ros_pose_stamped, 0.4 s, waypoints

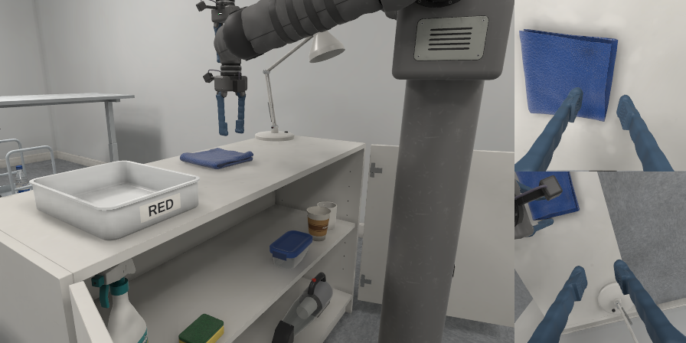R 654 -269 1096, 0 0 -100, 93 -37 0, 40. L 563 -114 875, 1 0 -100, -38 -92 0, 50. Camera 84 878 1035, 36 -90 -26, -93 -37 0
right_pose: {position: {x: 0.6541, y: -0.2693, z: 1.0959}, orientation: {x: -0.828, y: -0.560, z: 0.000, w: 0.001}}
right_gripper: {position: 0.0397}
left_pose: {position: {x: 0.5633, y: -0.1138, z: 0.8751}, orientation: {x: 0.981, y: -0.194, z: 0.004, w: 0.001}}
left_gripper: {position: 0.0503}

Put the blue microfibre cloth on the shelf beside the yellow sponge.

right_pose: {position: {x: 0.6541, y: -0.2689, z: 1.0959}, orientation: {x: -0.828, y: -0.560, z: 0.001, w: 0.001}}
left_pose: {position: {x: 0.5772, y: -0.0233, z: 0.9114}, orientation: {x: 0.981, y: -0.194, z: -0.001, w: 0.002}}
left_gripper: {position: 0.0443}
